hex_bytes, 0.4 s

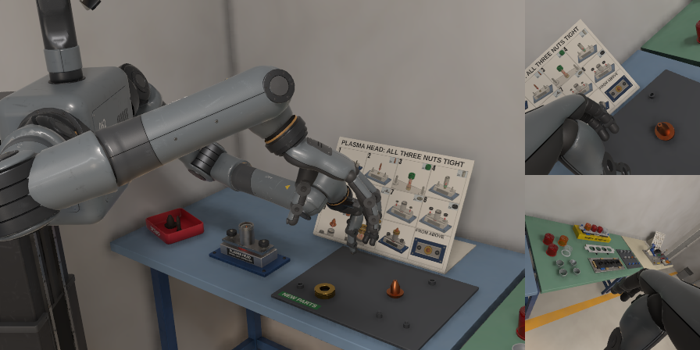R 78 414 895, 0 100 0, 100 0 -10, 96, tips 17 -13 122, 29 106 123, 6 107 125, -18 107 121. L 192 722 1399, 0 100 0, -72 0 -70, 43, tips 17 -17 124, 26 -76 125, 6 -76 125, -13 -40 67. Camera 853, -2 35 93, 100 7 0

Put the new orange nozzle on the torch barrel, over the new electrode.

800800800800800800000800800800800800800800800800800800800AD76C7A9D8047F27188EA800800800800800800800800800800800800
